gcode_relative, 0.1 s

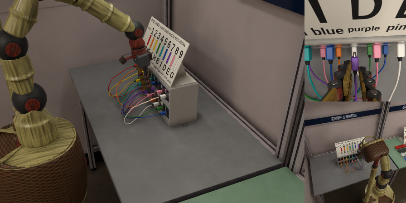R 539 51 1012, 17 0 -98, -1 -100 0, 13. Base. Camera 83 -1185 1737, 31 80 -52, 93 -38 -3

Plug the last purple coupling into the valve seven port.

G91 G1 X3.1 Y0.5 Z2.4 A0.0 B0.0 C0.0 S0.0
